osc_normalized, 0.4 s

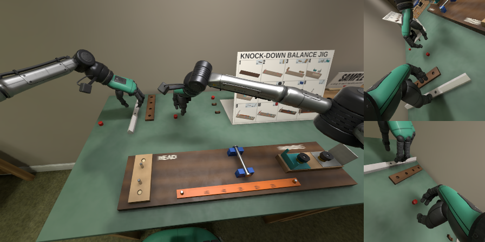R 566 -43 75, -1 0 -100, 95 30 -1, 30, tips 15 24 124, 24 70 125, 7 69 125, -10 40 66, -21 39 59. L 616 165 76, 15 1 -99, -9 100 0, 38, tips 15 -21 125, 23 -73 126, 7 -73 126, -10 -40 66, -21 -39 60. Base. Head -5 38. Camera 144 -7 438, 70 -7 -72, -9 -100 1

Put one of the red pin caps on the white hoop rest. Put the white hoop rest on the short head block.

[0.131, 0.106, -0.156, -0.005, -0.002, 0.015, 0.37, 0.000, 0.000, 0.000, 0.000, 0.000, 0.000, 0.000, 0.000, 0.000, 0.000, 0.000, 0.000, 0.000, 0.000, 0.000, 0.161, 0.019, -0.157, 0.007, -0.029, -0.149, 0.21, 0.000, 0.000, 0.000, 0.000, 0.000, 0.000, 0.000, 0.000, 0.000, 0.000, 0.000, 0.000, 0.000, 0.000, 0.000, 0.000, 0.000, 0.000, 0.000, 0.000]
